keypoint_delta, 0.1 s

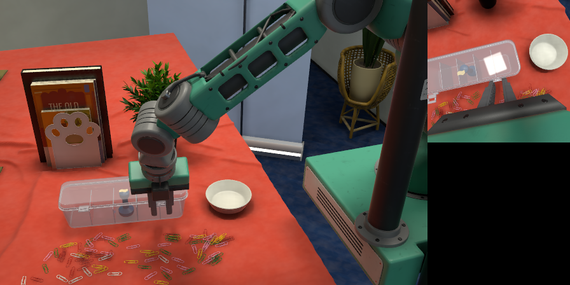R -112 691 831, -5 94 34, 99 0 15, 20. Camera 746, 0 54 84, 100 0 0

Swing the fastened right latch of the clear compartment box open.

R498496509510506481497506479
